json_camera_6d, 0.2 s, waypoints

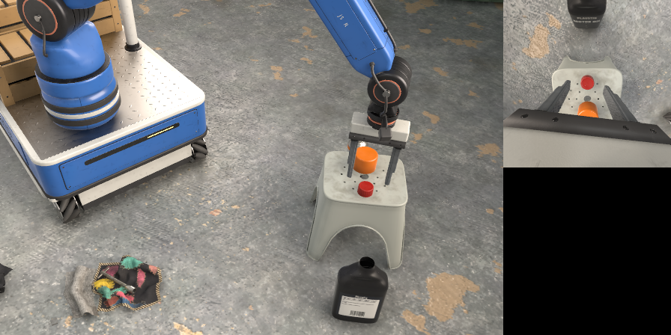R 293 18 1248, 0 74 67, -96 -20 21, 82. Camera 1130, 0 -74 -67
{"arm": {"position": [0.293, 0.018, 1.248], "rotation": [-0.287, 0.641, -0.712, -0.958, -0.195, 0.210], "gripper": 0.082}}

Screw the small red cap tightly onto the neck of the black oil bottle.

{"arm": {"position": [0.293, 0.039, 1.266], "rotation": [-0.287, 0.641, -0.712, -0.958, -0.196, 0.210], "gripper": 0.054}}
